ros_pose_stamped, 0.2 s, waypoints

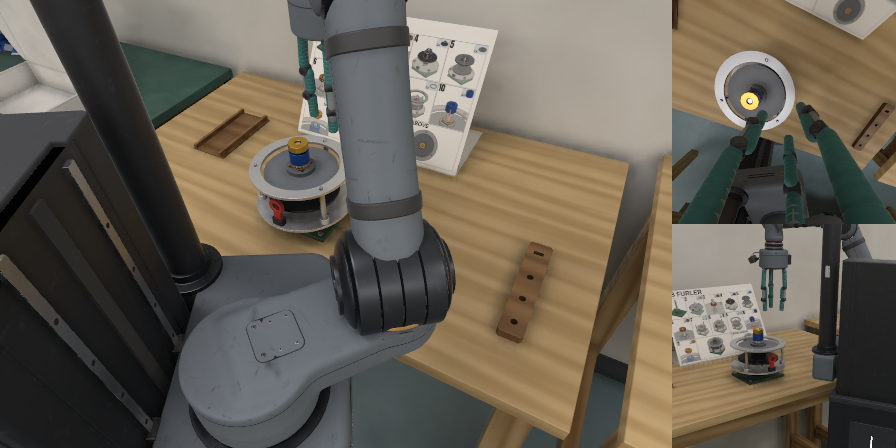R 136 433 247, 0 1 -100, 83 56 0, 53. Base. Camera 174 -219 631, -5 71 -70, 100 1 -6
pose: {position: {x: 0.1357, y: 0.4331, z: 0.2469}, orientation: {x: -0.470, y: -0.883, z: -0.004, w: 0.005}}
gripper: {position: 0.0527}
base: {forward: 0.0000, left: 0.0000, turn_left: 0.000}

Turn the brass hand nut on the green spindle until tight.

pose: {position: {x: 0.1794, y: 0.4170, z: 0.2500}, orientation: {x: -0.470, y: -0.883, z: -0.002, w: 0.002}}
base: {forward: -0.0001, left: 0.0001, turn_left: 0.000}
